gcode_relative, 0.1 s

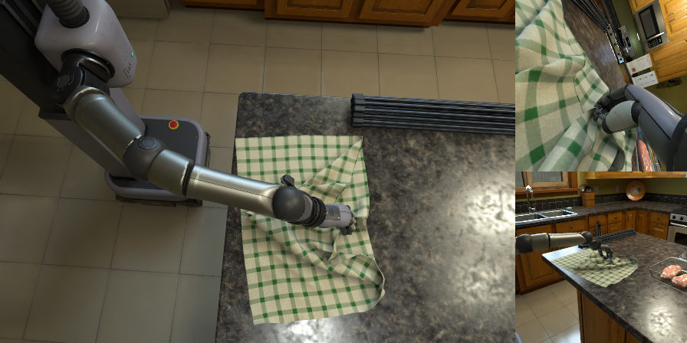R 695 -413 930, 22 -19 -96, 97 17 19, 0, tips 14 41 98, 17 48 103, 3 49 102, -11 52 103. Camera 519 -581 1767, -2 32 -95, 100 7 0

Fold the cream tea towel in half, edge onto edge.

G91 G1 X-0.9 Y0.5 Z-0.3
M100 (thumb) -1.1 0.0 1.1
M100 (index) 0.4 -1.0 -0.1
M100 (ring) 0.0 -1.5 -0.1
